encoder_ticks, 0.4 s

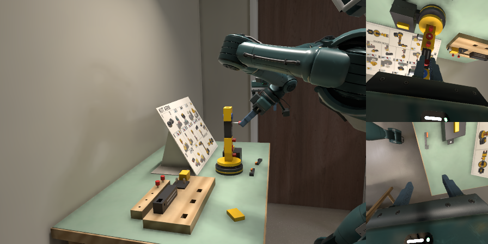R joints 120 56 -119 109 -75 82 -60, 431 -269 981, 0 0 -100, 95 31 0, 74. L joints 103 -5 -107 104 63 -97 128, 433 -47 956, 67 22 -71, -31 95 0, 14. Torso joints 363. Base. Camera 3 922 1164, 58 -79 -18, -81 -58 -5
3419,2688,698,3290,1190,2984,1365,74,3224,1994,835,3235,2765,941,3505,14,363,0,0,2048

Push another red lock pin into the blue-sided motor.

3419,2687,698,3289,1190,2984,1365,74,3223,1997,834,3229,2762,947,3497,0,363,0,0,2048
